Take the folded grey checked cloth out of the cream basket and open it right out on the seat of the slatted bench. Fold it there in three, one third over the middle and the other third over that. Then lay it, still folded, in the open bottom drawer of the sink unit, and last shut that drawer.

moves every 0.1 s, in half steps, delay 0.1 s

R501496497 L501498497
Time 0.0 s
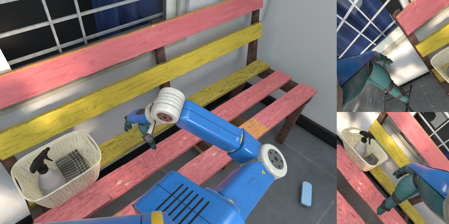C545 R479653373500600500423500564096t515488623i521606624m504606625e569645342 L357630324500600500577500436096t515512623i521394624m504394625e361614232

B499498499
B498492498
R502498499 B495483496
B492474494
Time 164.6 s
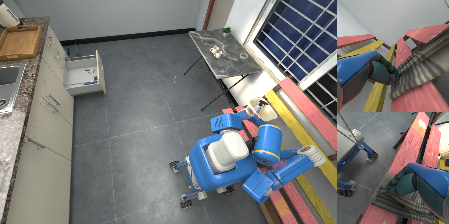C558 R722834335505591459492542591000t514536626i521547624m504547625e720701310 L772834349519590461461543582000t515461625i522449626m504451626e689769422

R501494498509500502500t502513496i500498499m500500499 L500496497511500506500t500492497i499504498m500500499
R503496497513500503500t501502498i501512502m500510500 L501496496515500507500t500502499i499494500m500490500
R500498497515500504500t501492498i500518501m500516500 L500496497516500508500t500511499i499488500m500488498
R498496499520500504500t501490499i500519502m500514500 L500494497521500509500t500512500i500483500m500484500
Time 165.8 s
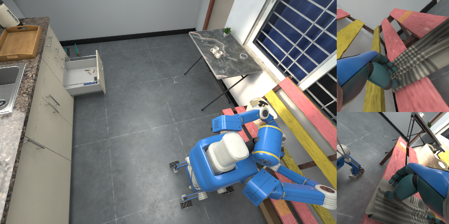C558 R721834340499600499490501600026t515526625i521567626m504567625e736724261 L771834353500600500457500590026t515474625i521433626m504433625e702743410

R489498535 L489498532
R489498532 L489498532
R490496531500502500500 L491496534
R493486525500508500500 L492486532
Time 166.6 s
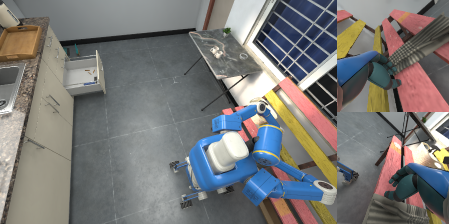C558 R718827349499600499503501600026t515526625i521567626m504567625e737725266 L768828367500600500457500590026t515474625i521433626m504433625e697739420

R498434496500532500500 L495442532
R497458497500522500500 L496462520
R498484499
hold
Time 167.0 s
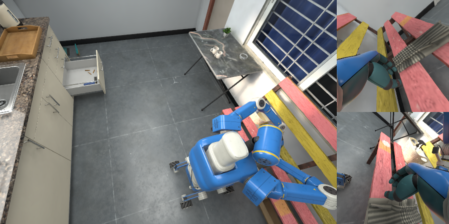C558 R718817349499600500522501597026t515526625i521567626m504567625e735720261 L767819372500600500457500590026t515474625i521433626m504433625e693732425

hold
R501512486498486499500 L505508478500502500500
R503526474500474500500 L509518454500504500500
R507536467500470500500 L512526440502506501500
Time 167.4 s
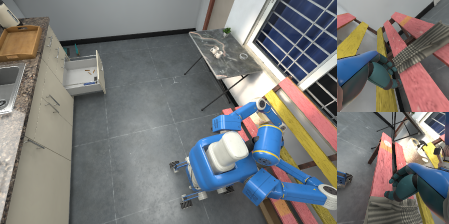C558 R718818348499600499519501598026t515526625i521567626m504567625e735720260 L767820371500600500458500591026t515474625i521433626m504433625e694733424

R507536467500470500500 L514526442501506498500
R507534467501468498500 L513526443501506498500
R504532470501470498500 L510526446
R503530477500478500500 L508524455500504500500
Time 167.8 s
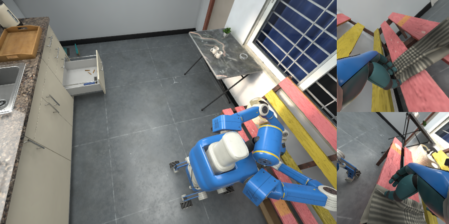C558 R720826340500600500494500600026t515526625i521567626m504567625e735720259 L771827358500600501462499592026t515474625i521433626m504433625e700738414

R501526486500486500500 L504522470
R501522493 L503520484
R497518497 L499520494
R497518500 L500516500
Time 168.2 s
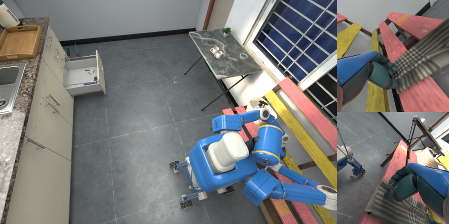C558 R721832338500600500485500599026t515526625i521567626m504567625e735722260 L772832352499600500463499593026t515474625i521433626m504433625e702743408

R499516502 L497516500
R500510500 L497510500
hold
R497498500
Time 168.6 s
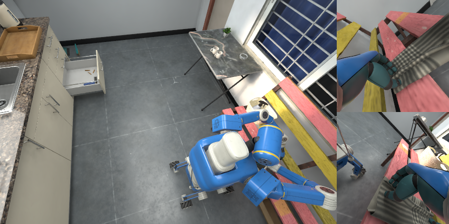C558 R721835338500600500485500599026t515526625i521567626m504567625e736725260 L772835352499600500463499593026t515474625i521433626m504433625e703746407

hold
hold
hold
L499496502
hold
L499496502
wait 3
R497498503t500506500i500495500m500495500 L497496503t500494500i500506500m500505500
R498498506 L498496506
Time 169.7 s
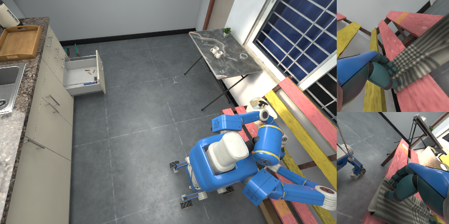C558 R721835338500600500486500599026t515526625i521567626m504567625e736726260 L772835352500600500463499593026t515474625i521433626m504433625e702746407

R499498507t500506500i500494500m500495500 L497498507t500494500i500506500m500505500
R499496507t500505500i500494500m500495500 L495498506t500494500i500506500m500505500
R498496506t500505500i500494500m500495500 L495498506t500495500i500506500m500505500
R497496507t500505500i500494500m500495500 L497496507t500495500i500506500m500505500
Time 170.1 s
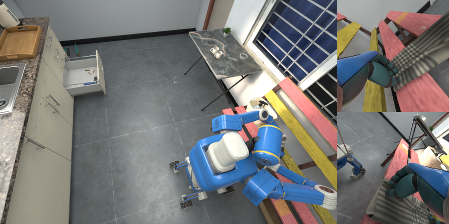C558 R721835339500600500485500599013t515533625i521561626m504561625e736726261 L772835353500600500463499593013t515467625i521440626m504439625e702746408

R497498507t500505500i500494500m500495500 L497496507t500494500i500507500m500505500
R499498507t500505500i500494500m500495500 L495496506t500494500i500507500m500505500
R499498504t500505500i500493499m500495500 Lt500494499i500508498m500506499
Rt500506500i500493499m500495500 Lt500493500m500506500
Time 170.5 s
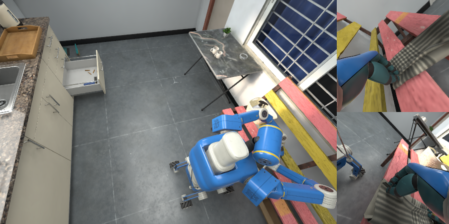C558 R720835340500600500486500599000t515539625i521554626m504555625e737726262 L771835355500600500463499593000t515461625i521447626m504445626e702746410

Rt500507499m500495500 Lt500496499i500503499m500505500
Rm500494499 Lt501496499m500505500
Rt501508497i499494498m500498498 Lt502489497i499506498m500504499
Rt501513496i499491497m500497498 Lt502484496i499508497m501504498
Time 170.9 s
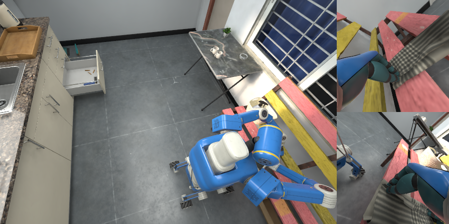C558 R720835340500600500485500599000t515539626i522551626m504551626e737726262 L771835355500600500463499593000t514462626i522450625m504450626e702746410

Rt501515495i498490496m501496497 Lt502482495i499509497m501504498
hold
Lm500505497
Rm500496498
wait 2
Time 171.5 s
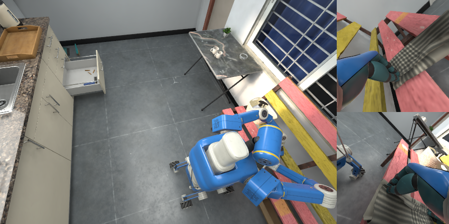C558 R720835340500600500486500599000t514540626i521551626m505551626e737726262 L771835355500600500463499593000t514462626i522452625m504450626e702746410

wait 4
Re500508497
Re500514484
Re499520479
Re498528477
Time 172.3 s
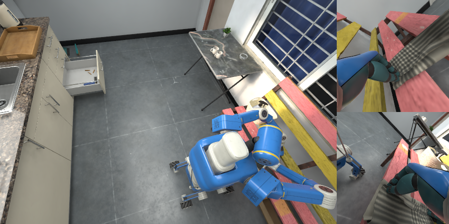C558 R720835340500600500486500599000t514540626i521551626m504551626e737728261 L771835355500600500463499593000t514462626i522452625m504450626e702746410

Re497534469
Re495542462
Re492550460
R497498503491498498500e497538487 L497498503493502497500
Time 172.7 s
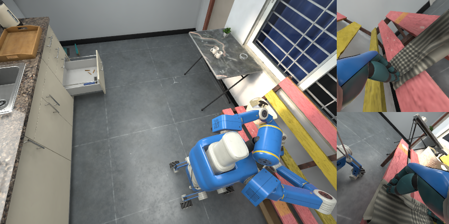C558 R721835341500600500486500599000t514540626i521551626m504551626e736734254 L771835355500600500463499593000t514462626i522452625m504450626e702746410

R495496506478498498500 L498496509479502491500
R493492512470500496500 L497494513470500489500
R494492513465502495500 L495494516466500488500
R496494512465500495500 L496494515466500488500
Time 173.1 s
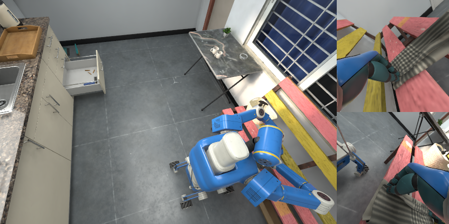C558 R720835341501600491485509598000t514540626i521551626m504551626e737737257 L771835355504600492464509593000t514462626i522452625m504450626e698751416

R494496511465500495500 L497496513468500489500
R494498511465500495500 L498498512469500488500
R496500512465500495500 L496500512469500488500
R497500510467500496500 L496502512468500489500
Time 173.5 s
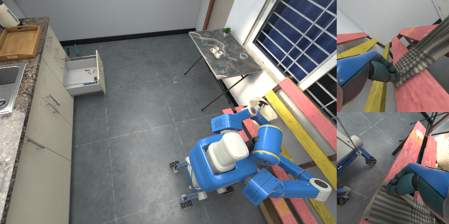C558 R719834342505594466486534593000t514540626i521551626m504551626e738733273 L771834357512594469466533588000t514462626i522452625m504450626e691764423

R495500509467500496500 L497502510466500488500
R497500507475500495500 L497502507475500490500
hold
hold
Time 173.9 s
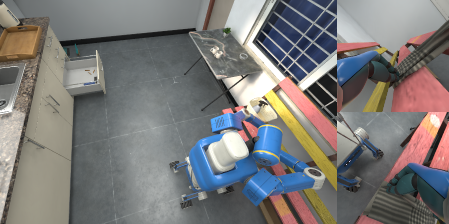C558 R719834344508582444488557581000t514540626i521551626m504551626e737732287 L771835359520583447470556577000t513462626i522452625m504450626e685776424

hold
hold
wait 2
R500498497
hold
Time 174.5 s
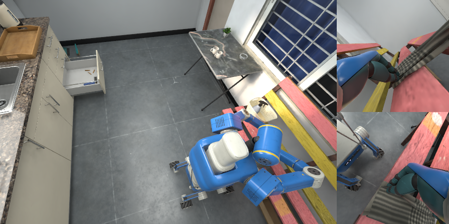C558 R719834344508582443488558581000t514540626i521551626m504551626e737732288 L771834359521582447471557577000t513462626i522452625m504450626e685776423

hold
L500496497
R498494499512500502500t502511497i500494498m500499499 L500494497510500503500t502486496i498504498m501502498
R498492496523500503500t501498499i500506500m500509500 L499492494522500508500t502498499i499491502m500492500
R499492494530500504500t501485499i500517500m500514499 L501492496528500510500t502510499i500483502m500484500
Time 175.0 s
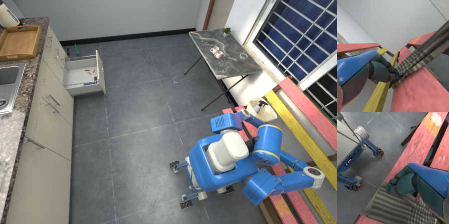C558 R719834344508583445488555582000t514540626i521551626m504551626e738732286 L771835359520583449470555578000t513462626i522452625m504450626e685775424

R498494496530500504500t501482499i500520500m500518500 L500494497530500511500t502514498i500481500m500486499
R500496497533500504500t500483499i500517499m500514500 L498494499531500512500t501515498i500483498m500487499
R500498497537500505500t500492499i500508499e497514431 L500494497534500512500i500491499m500493500
R498498496537500505500t500497500 L500496497536500513500
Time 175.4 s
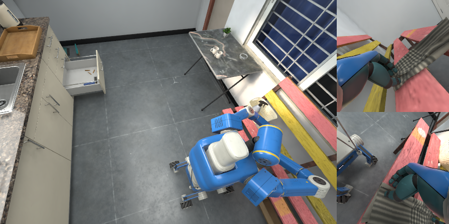C558 R719834344505593465486536592030t515524624i521570626m504569625e739733273 L771834359513593467466536587023t515472624i521434625m504434625e690764424

R497498497537500505500 L500498497534500512500t500501500
R496498502536500503500 L499498502534500512500
R496500505532500505500 L498498506532500511500t500499501
R496500515520500504500 L496496515521500506500
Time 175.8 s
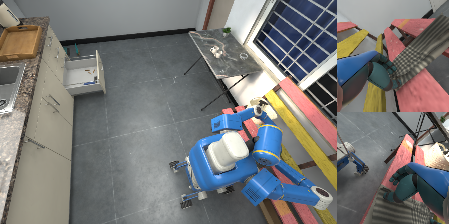C558 R718834344502599488485513598036t515521624i521572625m504572625e737738258 L770835359505599487464514592031t515477624i521430626m504431625e697750418

R494500523 L492496522509500502500
R492498529 L492498529
R490496531 L492496529
R491492524500506500500 L490492528
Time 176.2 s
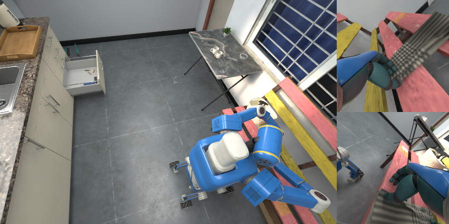C558 R717834349500600499485500599036t515521624i521572625m504572625e737743257 L769835364501600500464500593030t515476625i521430626m504431625e698745417

R493486518500512500500 L491486526
R497478507501522498500 L492472529500502500500
R497472500501532498500 L491458526500504500500
R501466496500538500500 L492450522500504500500
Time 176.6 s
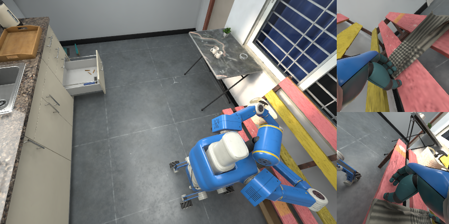C558 R716832353500600499493501600036t515521624i521572625m504572625e737747257 L768832370500600500464500593030t515476625i521430626m504431625e696744421

R502464494500538500500 L494452513500504500500
R503466490500538500500 L497462503500504500500
R503468487501538498500 L498476496
R504472485500538497500 L500482487
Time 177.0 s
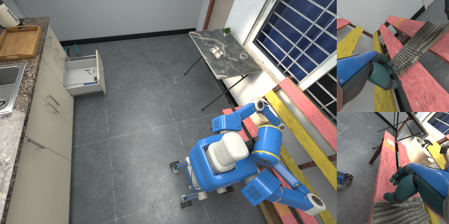C558 R717826352499600500521500598036t515521624i521572625m504572625e735752251 L767823373501600500467500594030t515476625i521430626m504431625e694738424

R504478483498538499500e496508492 L503484484500502500500
R505484478500536500500 L502486481
R504490473500536500500 L502486481500502500500
R506492471500538500500 L502486481500502500500
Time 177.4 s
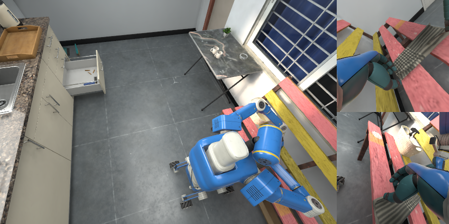C558 R718821348500600500546500589036t515521624i521572625m504572625e734754249 L767820370500600500468500595030t515476625i521430626m504431625e695736423

R506492471498538499500 L502484481500502500500
R504490473498538499500 L502484481500502500500
R504490473498536499500 L502486481500502500500
R506492471500536500500e497506497 L500490487
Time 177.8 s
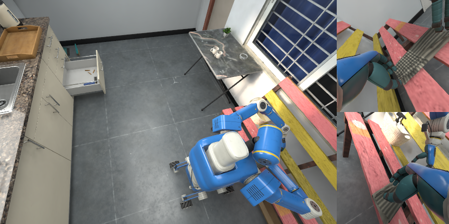C558 R719820342500600500569500573036t515521624i521572625m504572625e732758246 L768818366500600500470500595030t515476625i521430626m504431625e696735421

R507492472500538500500
R507490472498538499500
R504490473498538499500
R504492473498538499500
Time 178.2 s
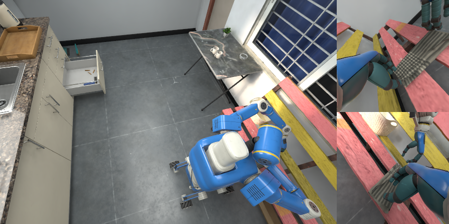C558 R721818336500600500586500552036t515521624i521572625m504572625e731760246 L768817365500600500470500595030t515476625i521430626m504431625e697734420

R506492471500536500500
R507492472500536500500
R507492472498538499500e502508507
R505494475498538499500e503510513
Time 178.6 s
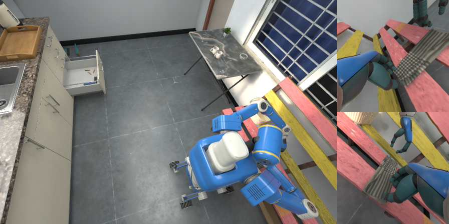C558 R723817330500600500596500527036t515521624i521572625m504572625e731763246 L768817365500600500470500595030t515476625i521430626m504431625e697734420

R505496478498538499500
R504500485500538500500
R502504491500538500500e506512528
R500506497498536499500e514498537
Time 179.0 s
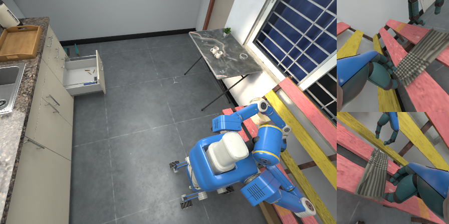C558 R724816326500600500600500503036t515521624i521572625m504572625e731766249 L768817365500600500470500595030t515476625i521430626m504431625e697734420

R501504498498536499500e514490543
R500506500500536500500e516482541
R500508500500538500500e520468542
R500508500500538500500e517466545
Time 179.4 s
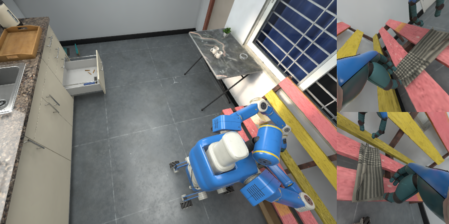C558 R724818325500600500597500476036t515521624i521572625m504572625e733764256 L768817365500600500470500595030t515476625i521430626m504431625e697734420

R500508503498538499500e516472544
R500510503498538499500e513476541
R500510503500538500500e508482538
R500508503500538500500e506488531
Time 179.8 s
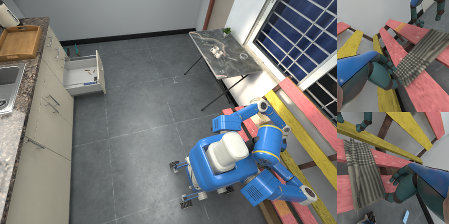C558 R725821325501600499585499448036t515521624i521572625m504572625e736758266 L768817365500600500470500595030t515476625i521430626m504431625e697734420

R499510502500538500500e504494527
R499510502500536500500e503494525
R499508502500534500500e502492523
R499504502500522500500e503492513
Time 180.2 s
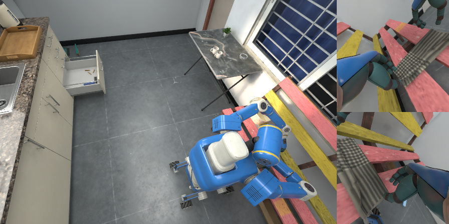C558 R725824326500600500568499427036t515521624i521572625m504572625e737757272 L768817365500600500470500595030t515476625i521430626m504431625e697734420

hold
R500498500
hold
R500498500 L500500497
R503502497500498500500e501492498 L505512475500496500500
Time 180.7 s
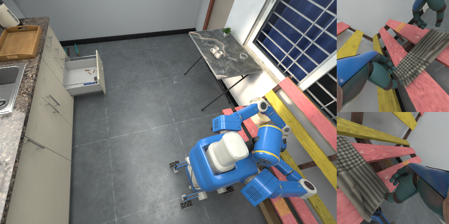C558 R725824326500600500561499420036t515521624i521572625m504572625e737756274 L768817365500600500470500595030t515476625i521430626m504431625e697734420

R507508495500496500500e504484495 L509528451500490500500
R508510494502494501500e503482497 L510536436500488500500
R508510494500494500500e503486497 L510538436500488500500
R508510494500494500500e501492496 L512538438500486500500
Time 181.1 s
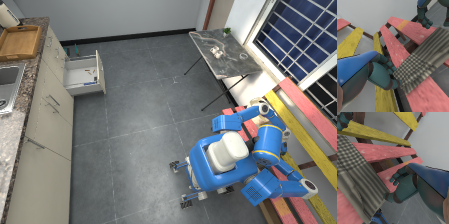C558 R726826325500600500563500422036t515521624i521572625m504572625e738753273 L770822357500600500465500594030t515476625i521430626m504431625e700737414

R507512495500494500500e501496496 L511538442500488500500
R505516494 L507538462501492498500
R504518495500496500500 L501538483
R501524498 L500528497
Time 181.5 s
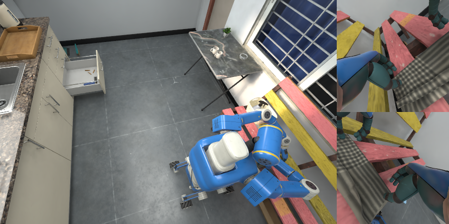C558 R728829324500600500565500424036t515521624i521572625m504572625e738752273 L773830346499600500458500591030t515476625i521430626m504431625e704742404

R500528500 L498520499
R500522500 L498514499
R498514499 L497510500
R497510500 L497506500
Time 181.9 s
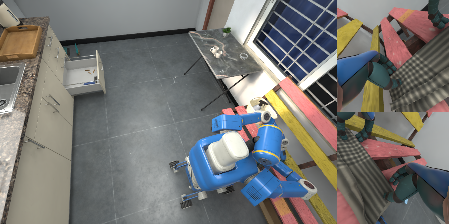C558 R728835324500600499566500425036t515521624i521572625m504572625e737755273 L773836345500600500457500590030t515476625i521430626m504431625e704746403

R499510502
hold
hold
hold
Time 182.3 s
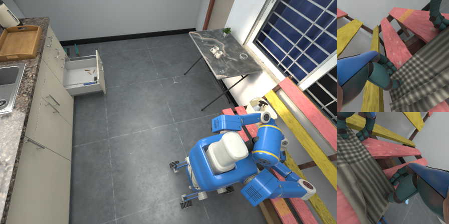C558 R728836324500600500566500425035t514522624i521572625m504572625e737756273 L773836345500600501457499590030t515476625i521430626m504431625e704746402

hold
R497504500t501505500i500496500m500495500 L497506503t500494500i500506500m500505500
R496504502 L496506505
R495504503m500495500 L495506506i500506500m500505500
R496504505t500504500i500496500m500495500 L495506506t500494500i500506500m500505500
R496504505m500495500 L495506506t500495500i500506500m500505500
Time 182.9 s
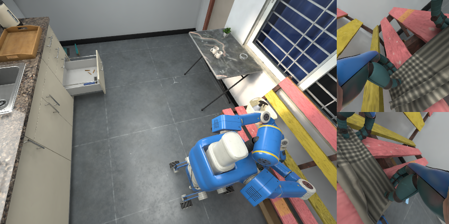C558 R728836325500600500567501425028t515525624i521569625m504568625e737757273 L773836346500600501457499590023t515473625i521435626m504435625e704746403

R495504503t500503500i500496500m500495500 L495506506t500495500i500506500m500505500
R495504503t501503500i500496500m500495500 L495506506t500494500i500507500m500506500
R495504503i500496500m500495500 L496506505t500494500i500507500m500506500
R493504505t500502501i500496500m500495500 L496506505t500494499i500507499m500506499
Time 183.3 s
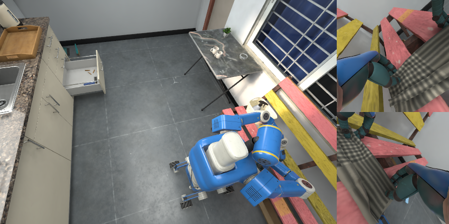C558 R727836326500600500566500425018t515530624i521564625m504561625e737757274 L772836347500600501457499590010t515467625i521443626m504441626e704746404

R496504505t500502501i500496500m500495500 L495506506t500493499i500508498m500506499
R497504503t500502501i500496500m500495500 Lt500498499i500507498m500506500
Rt500502501i500496500m500495500 Li499504499
Rt501503500i500496500m500494499 Li499501499m500507499
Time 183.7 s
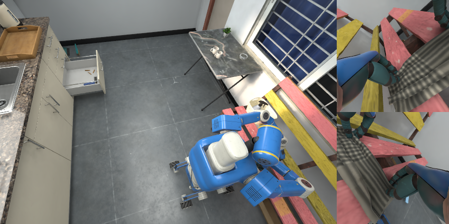C558 R726836327500600500566500425008t514535624i521560625m504555626e737758276 L772836347500600500457500590002t515464625i522448626m504447626e703746405

Rt501504500i500495500m500494499 Lt501493499i499504499m501502499
Rt501505500i500495500m500494500 Lt501489498i499506498m501502498
Rt501500500i500494500 Lt502487496i499508497m501502497
R498506499i500494499m500498499 Lt502487496i499509496m500504497
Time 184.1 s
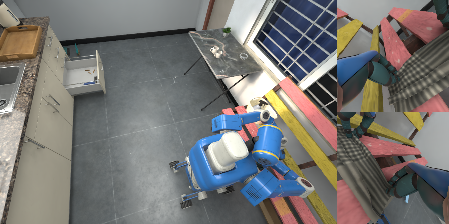C558 R726836327500600500566500425002t514536625i521556626m504551626e737758276 L772836347500600500457500591001t514465625i521448626m504449626e703746405

R497506500i500493498 Li499509497
R495492506500498500500t501505499i500497499m501497499 L497492507499498502500m500505498
R493474512500494500500t501509498i499495498m501495498 L494474513
R493460515500492500500t501512497i499494498m501494498 L493460518498496499500
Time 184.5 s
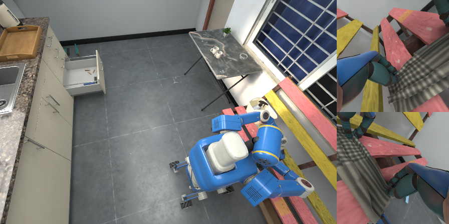C558 R726836327500600500567500426001t515535625i522552626m504550626e737758276 L772836348500600500457500590000t515464625i521448626m504448626e703745406

R491454514500492500500e504472511 L492454516
R491456514500494500500e506456518 L490454515500496500500
R493458515500494500500t501512496i499494497m500494497e505446525 L491458514
R494472511e502464520 L495470509
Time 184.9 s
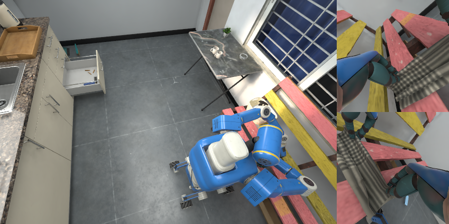C558 R724828330500600500571500429000t515536625i521551625m505549627e738751278 L770828351500600500455500589000t515464625i521449626m504449626e701737410

Ri499494498
hold
hold
hold
